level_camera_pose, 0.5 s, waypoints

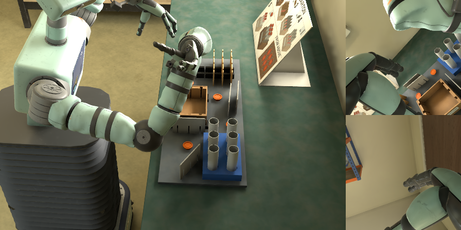R -20 655 905, -67 -56 -49, 57 4 -82, 81, tips 13 -10 103, 18 89 104, 3 90 105. L -62 771 1176, 0 100 0, -100 0 7, 81, tips 13 10 103, 18 -89 104, 3 -90 105. Base. Camera 1146, -1 68 73, 100 2 0
R495664476433444451557504418081t500500500i500500500m500500500 L485693544500600500400500507081t500500500i500500500m500500500 B500500500

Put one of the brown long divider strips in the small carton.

R502665480473412540561452436081 L484693543500600500400500507081
